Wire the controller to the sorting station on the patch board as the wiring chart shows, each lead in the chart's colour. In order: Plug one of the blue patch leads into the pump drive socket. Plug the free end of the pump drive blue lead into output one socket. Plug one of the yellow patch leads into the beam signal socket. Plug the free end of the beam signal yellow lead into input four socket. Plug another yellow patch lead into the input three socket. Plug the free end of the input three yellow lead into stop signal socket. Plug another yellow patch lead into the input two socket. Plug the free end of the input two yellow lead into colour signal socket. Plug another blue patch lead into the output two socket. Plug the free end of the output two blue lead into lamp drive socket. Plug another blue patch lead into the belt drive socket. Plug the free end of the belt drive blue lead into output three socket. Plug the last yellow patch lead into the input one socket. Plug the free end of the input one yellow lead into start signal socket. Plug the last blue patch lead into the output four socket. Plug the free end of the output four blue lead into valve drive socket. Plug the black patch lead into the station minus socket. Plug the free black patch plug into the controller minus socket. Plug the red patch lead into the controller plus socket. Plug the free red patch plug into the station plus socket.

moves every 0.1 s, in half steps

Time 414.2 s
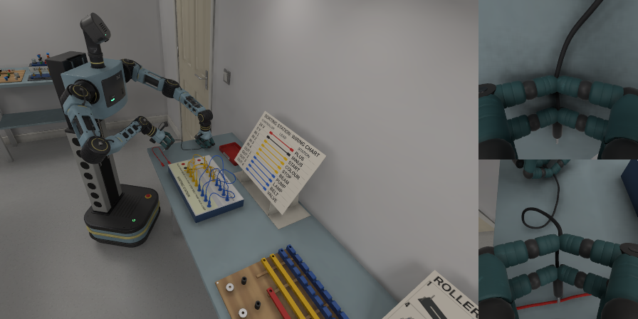C536 R422703552569567528538500408000t519495609i519507609m481505610r481493609e362660463 L465721576500600500416500555000t519504607i519494608m481494607r481506606e406647621

L497480503t500490492i500515486m500515487r500486488
L496474502t500493494i500512490m500512491r500489491
L497472500t500495497i500509494m500508495r500492495
L497480500
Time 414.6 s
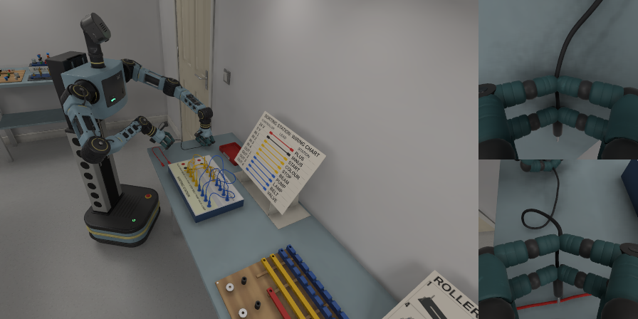C536 R422703552569567528538500408000t519495609i519507609m481505610r481493609e362660463 L465717576500600500416500555000t519505608i519494608m481493608r481506608e407645624

Lm500508494
Lr500492494
hold
hold
R500492500 L499478501
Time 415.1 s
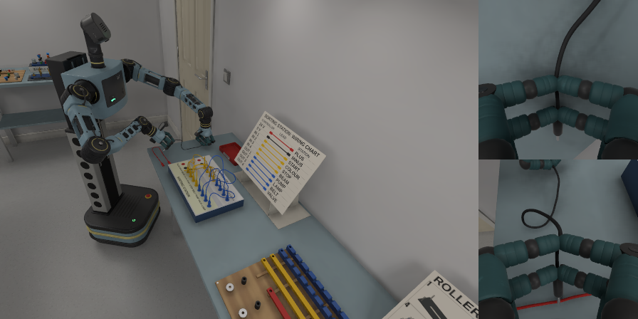C536 R422703552569567528538500408000t519495609i519507609m481505610r481493609e362660463 L465717576500600500416500555000t519505608i519494608m481493608r481506608e407645624

R503482500 L499454501
R508468497499498501500 L504420498497494500500e509462514
R513456495497496503500 L507396493492486500500e512452517
R518442495495494506500 L517388488477462498500t500493495i500511491m500511492r500490492e512456528
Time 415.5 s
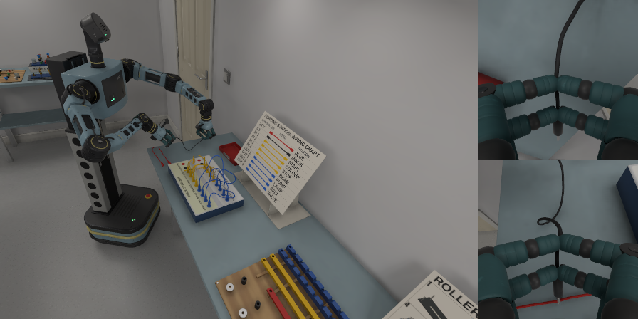C536 R424697551567568529540499408000t519495609i519507609m481505610r481493609e363658463 L466702575501600497413502550000t519505608i519493609m481493608r481506608e408639627

R521430495493492507500 L522392482466440495500t500491494i500513489m500513490r500488490e506468544
R525420494493492507500 L526404481457422496500t500490492i500515487m500514488r500486488e500478552
R527416492493492510500 L528416479453416494500t500489490i500517484m500516485r500484485
R527414492493492510500 L528424479453416494500t500488489i500518482m500518483r500483483
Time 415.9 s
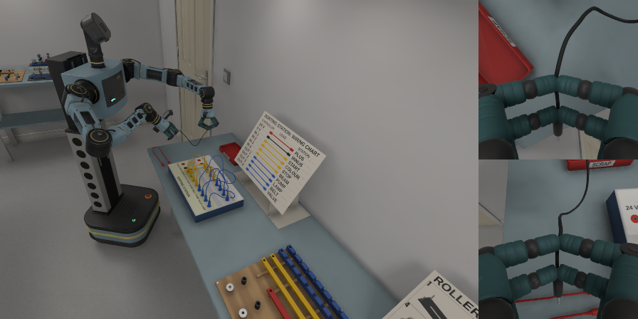C536 R428685550563572529544498410000t519495609i519507609m481505610r481493609e368650462 L471687572509597477401511511000t519504608i519494609m481494608r481506608e409635636

R527412492496494510500t500507494i500488490m500489490r500511491e528448502 L528428477452416493500i500519481m500518482r500482482
R525416494499496507500t500507495i500489491m500489491r500510492 L528428477452416493500
R524422492500496506500m500490491 L528428474452416493500
R520434494500498506500 L528428474455422496500
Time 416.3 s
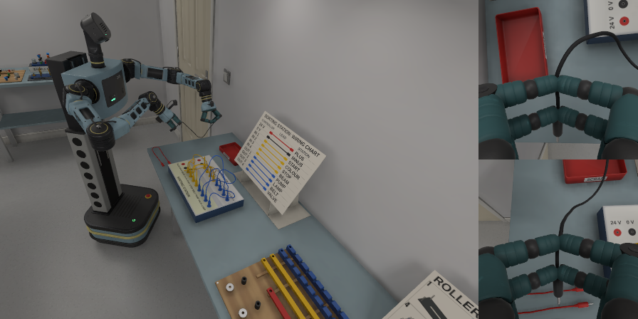C536 R433669548558576530547499412000t519495609i519507609m481505610r481493609e372642462 L477673567532585459413510451000t519504608i519494608m481494608r481506608e407635644

R517444494 L529428472460432495500
R511460497 L525440477470448497500
R508472497 L518452481479466496500
R504484498 L507472490489482498500
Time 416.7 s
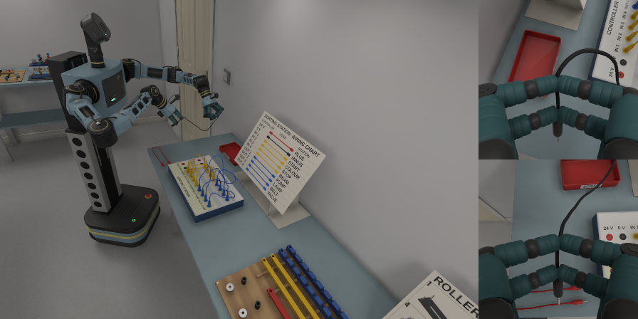C536 R435662548557577530547500412000t519495609i519507609m481505610r481493609e374638463 L482663562546577457432500427000t519504608i519494608m481494608r481506608e407633644

L501486496t500489490i500517483m500517484r500483484
Lt500491493i500514488m500514488r500487488
Lt500494495i500510492m500510492r500490492
Lt500494496i500509493m500509493r500491493
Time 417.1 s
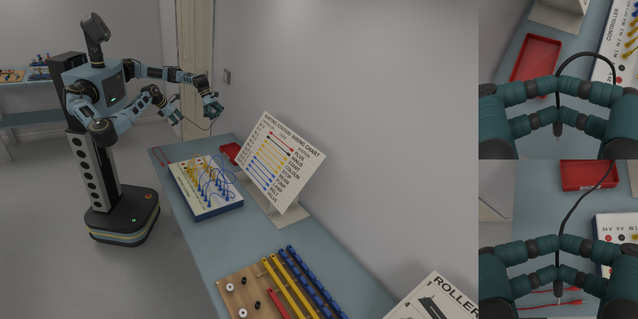C536 R436662548557577530547500412000t519495609i519507609m481505610r481493609e375638463 L482662562548577457433500425000t519505608i519494609m481494608r481506608e408633644

B500499500
B499491499
B498476498
B498462496
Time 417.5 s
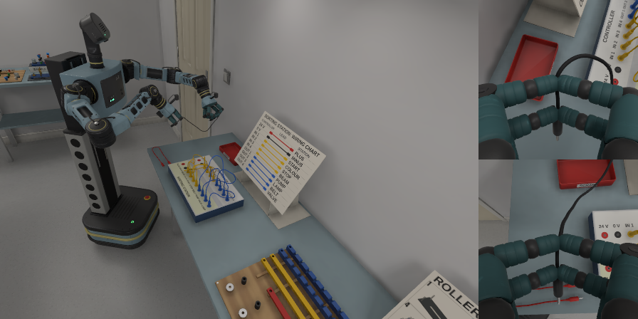C536 R434662543557577529547499412000t519495609i519507609m481505610r481493609e373638459 L481662557547576456433499426000t519505609i519494609m481494608r481506608e407633639

R494498486503500500500 B497455495
B497456495
Lr500491493 B497464497
B499480499
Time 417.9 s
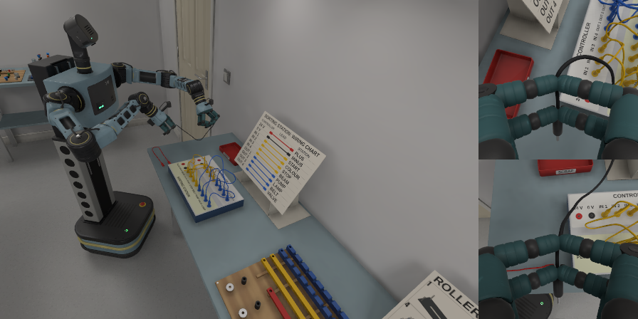C536 R430662521557576530545501411000t519495609i519507609m481505610r481493609e369638441 L477662535547577457432500427000t519505609i519494609m481494608r481506608e404633621

hold
hold
hold
hold
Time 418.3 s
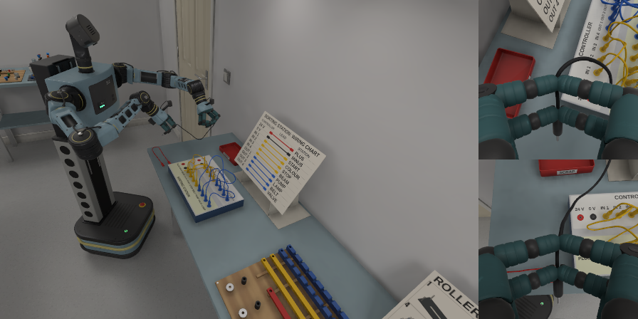C536 R431662524557577529546500411000t519495609i519507609m481505610r481493609e369638440 L478662538547577456432499426000t519505609i519494609m481494608r481506608e404633620

hold
hold
hold
hold
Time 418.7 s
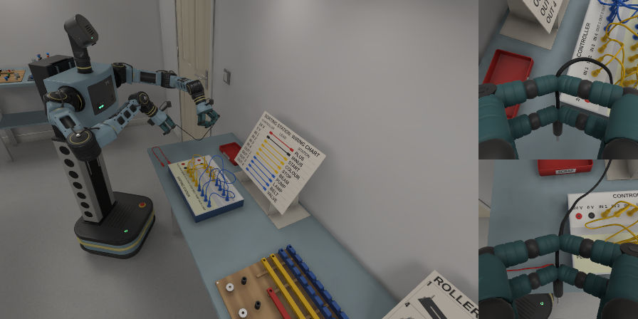C536 R431662523557577529546500411000t519495609i519507609m481505610r481493609e368638439 L478662536547577456432500427000t519505609i519494609m481494608r481506608e404633619

hold
hold
R497500497 L496498502
R501502490506498497500 L488492510498502493500
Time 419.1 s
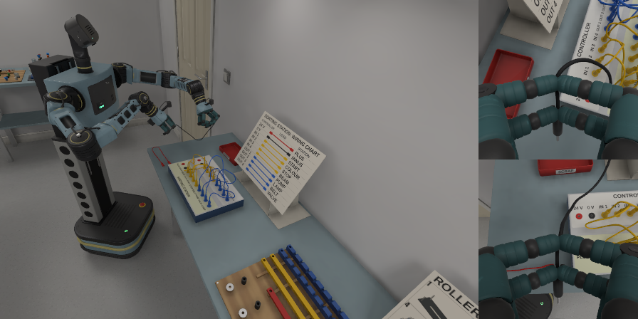C536 R431662523557577529546500411000t519495609i519507609m481505610r481493609e368638439 L478662537547577456432500427000t519505609i519494609m481494608r481506608e404633619

R504506479513496493500 L475488518495506485500
R507512463522494485500 L451496517489512471500
R508518450532494478500 L432512505482518458500t500493495i500511491m500510492r500490492
R514524436543498466500t500507494i500488490m500489490r500511491 L427548472467518447500t500492493i500513489m500512490r500488490
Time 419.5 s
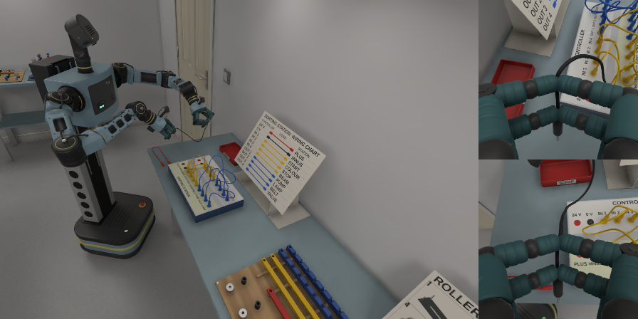C536 R432664518561568540548507413000t519495609i519507609m481505610r481493609e359641432 L472661539555566450429507430000t519505609i519494609m481494608r481506608e400637631

R515528426548502458500t500509493i500486488m500487488r500513489 L432578441454518440500t500490492i500514487m500514488r500486488
R516530422547512451500t500510491i500485486m500485486r500515487 L444596420445516445500t500489491i500516485m500516486r500485486
R515530423539520447500t500512490i500482483m500483483r500517484 L455600414441516449500t500488489i500518482m500518483r500483483
R512532432524526446500t500513488i500481481m500481481r500519482 L481588421445504468500t500487488i500519481m500519481r500482482
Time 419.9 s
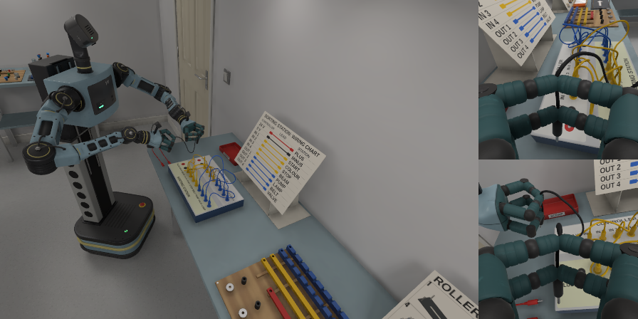C536 R437668503581532549546518413000t519495609i519507609m481505609r481493609e338645424 L462676524566522428425511435000t519504608i519494609m481494608r481506608e390661632

R512532435508532447500t500513487i500480480m500481479r500519480e415618538 L509574435453492486500
R514530430496536455500e420632559 L532554445466486498500
R513528427489536465500e428620567 L541536451
R512524437487530476500e448588558 L541520456
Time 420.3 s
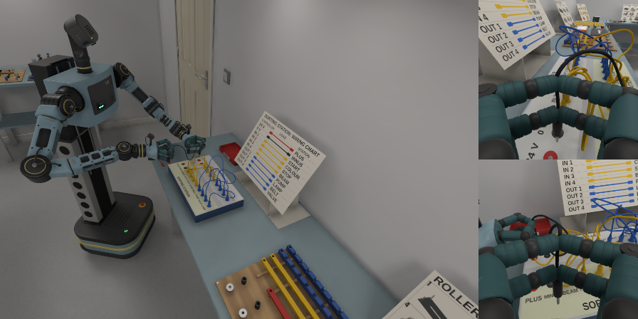C536 R439673491594510533533506406000t519495609i519506609m481505609r481493609e324664431 L467685514570507429428500430000t519504608i519494609m481494608r481506608e379679614

R510518454487522485500m500481480e469556545 L536510462
R506510473e484532529 L523504475
R502504489
Rt500511490i500484485m500484485r500516485 L501500499m500518482
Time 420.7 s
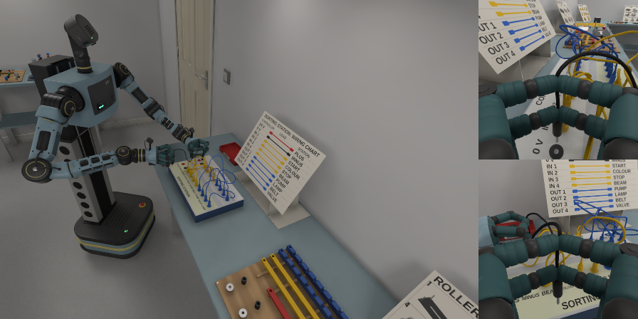C536 R441675486596507526526500403000t519495609i519506609m481505609r481493609e319670437 L471686510570507429429500430000t519504608i519494609m481494608r481506608e381678606

Rt500508493i500487490m500488490r500512490 Lt500490492i500515486m500515487r500485487
Rt500507494i500490492m500490492r500510492 Lt500492494i500512490m500511491r500489491
Lt500494496i500510493m500509493r500491493
R499498501
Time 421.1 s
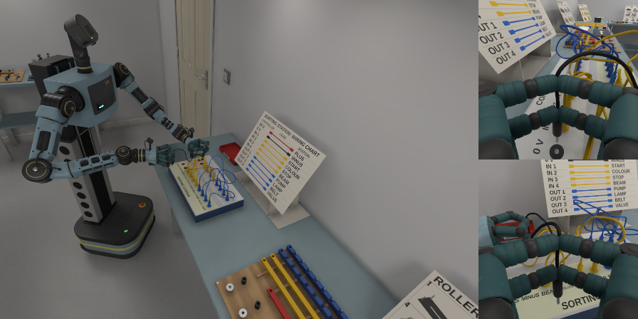C536 R441675486596507526526500403000t519495609i519507609m481505609r481493609e319671437 L472686510570507429429500430000t519505609i519494609m481494609r481506608e381678605

L499498501i500510492
R500496503 L500498503t500493495
hold
hold
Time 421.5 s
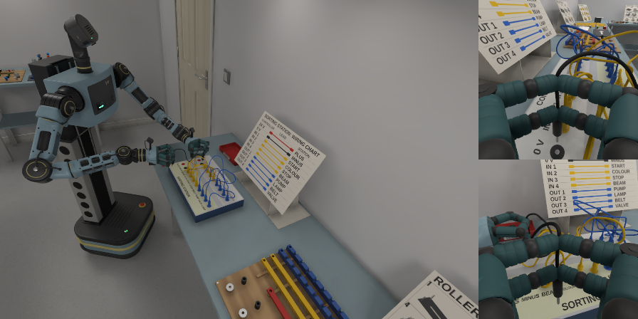C536 R441675486596507525526500403000t519495609i519507609m481505610r481493609e320671437 L472686510570507429429500430000t519505609i519494609m481494609r481506608e381678605

hold
L493508507
L489516512
R497498503 L490520510
